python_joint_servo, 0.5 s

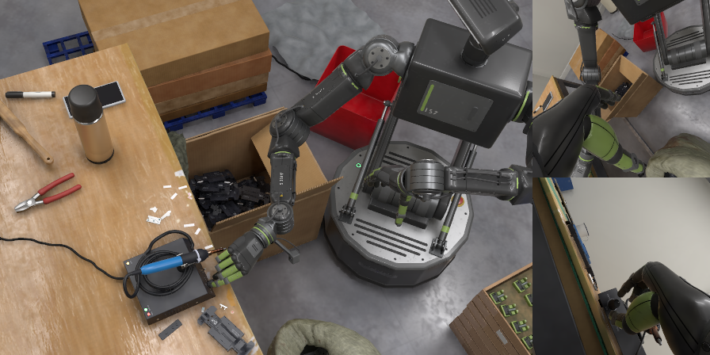R joints 39 34 -32 77 -36 -41 45, 706 -403 782, 63 -61 -49, 71 17 69, 14, tips 14 26 124, 15 67 125, 6 44 74, -10 41 66, -22 39 60. L joints 111 2 -85 63 130 -93 -83, 436 -78 957, 26 0 -97, 82 53 22, 96, tips 15 12 123, 21 -106 124, 4 -107 126, -13 -107 122, -28 -104 102. Torso joints 223. Camera 1244 -156 2335, -48 -13 -87, -36 93 5
right.servo_j([0.684, 0.600, -0.562, 1.352, -0.632, -0.716, 0.794])
right.gripper.move(0.014)
right.move_thumb(0.014, 0.026, 0.124)
right.move_index(0.015, 0.067, 0.125)
right.move_middle(0.006, 0.044, 0.074)
right.move_ring(-0.010, 0.041, 0.066)
right.move_little(-0.022, 0.039, 0.060)
left.servo_j([1.935, 0.040, -1.488, 1.108, 2.271, -1.631, -1.443])
left.gripper.move(0.096)
left.move_thumb(0.015, 0.012, 0.123)
left.move_index(0.021, -0.106, 0.124)
left.move_middle(0.004, -0.107, 0.126)
left.move_ring(-0.013, -0.107, 0.122)
left.move_little(-0.028, -0.104, 0.102)
torso.move(0.223)

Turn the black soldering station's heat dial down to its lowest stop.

right.servo_j([0.692, 0.594, -0.559, 1.320, -0.644, -0.694, 0.806])
right.move_thumb(0.015, 0.026, 0.124)
right.move_index(0.015, 0.068, 0.125)
left.move_thumb(0.016, 0.012, 0.123)
left.move_index(0.021, -0.105, 0.124)
left.move_middle(0.004, -0.107, 0.125)
left.move_ring(-0.013, -0.107, 0.121)
left.move_little(-0.028, -0.104, 0.103)
